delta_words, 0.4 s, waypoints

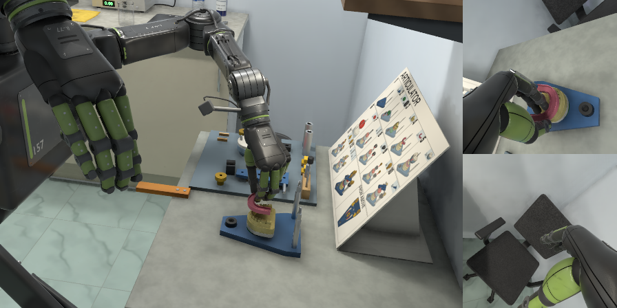R -127 266 456, 0 100 0, 73 0 -68, 96, tips 15 -12 123, 21 106 124, 4 106 125, -13 107 122, -28 104 102. L 94 562 836, 0 100 0, -49 0 87, 12, tips 15 -33 125, 24 -59 126, 7 -61 125, -10 -42 57, -21 -42 52. Base. Camera 645, 3 49 87, 100 -7 0

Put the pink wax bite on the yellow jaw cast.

R left 1 away 1 tipaway 0 L right 4 down 7 near 8 ccw 1 tipright 1 close 12t501491498i500504499m500504498r500500500l500500499 B500500500
